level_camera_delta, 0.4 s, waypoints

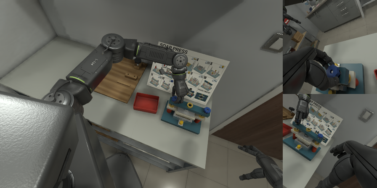R 376 503 51, -21 96 19, 31 -12 94, 81, tips 13 -10 103, 18 89 104, 3 90 105, -11 90 102, -24 88 86. L 201 581 361, -1 100 1, -30 -1 95, 25, tips 14 -21 104, 21 -59 105, 5 -59 105, -8 -36 47, -18 -35 43. Base. Camera 753, 3 83 55, 100 -4 0

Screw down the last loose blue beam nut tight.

R500500500t500500500 L500499498498520499502t500501500i500499500m500498500r500501501l500500500 B500500500
